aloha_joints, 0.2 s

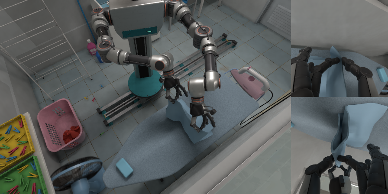R joints 96 -4 -85 59 -121 70 118, 721 135 1086, 65 15 -74, -52 80 -29, 0, tips 0 -16 144, 23 77 145, 0 1 139, -23 78 145. L joints 96 17 -95 34 -101 51 -41, 907 224 1084, 71 3 -71, 33 -90 29, 1, tips 0 12 143, 23 -78 145, 0 -6 142, -23 -77 145. Torso joints 697. Base. Camera 1125 -37 1913, -48 1 -88, 13 99 -7
[1.672, 0.299, -1.656, 0.588, -1.768, 0.884, -0.718, 0.01, 0.000, 0.012, 0.143, 0.023, -0.078, 0.145, 0.000, -0.006, 0.142, -0.023, -0.077, 0.145, 1.667, -0.065, -1.482, 1.022, -2.104, 1.226, 2.055, 0.00, 0.000, -0.016, 0.144, 0.023, 0.077, 0.145, 0.000, 0.001, 0.139, -0.023, 0.078, 0.145, 0.697, 0.000, 0.000, 0.000]

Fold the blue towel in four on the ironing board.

[1.595, 0.285, -1.635, 0.573, -1.772, 0.754, -0.665, 0.00, 0.000, -0.014, 0.128, 0.023, -0.078, 0.145, 0.000, 0.025, 0.121, -0.023, -0.077, 0.145, 1.637, -0.052, -1.552, 1.049, -2.177, 1.214, 2.067, 0.00, 0.000, 0.013, 0.128, 0.023, 0.078, 0.144, 0.000, -0.027, 0.121, -0.023, 0.078, 0.145, 0.697, 0.000, 0.000, 0.000]
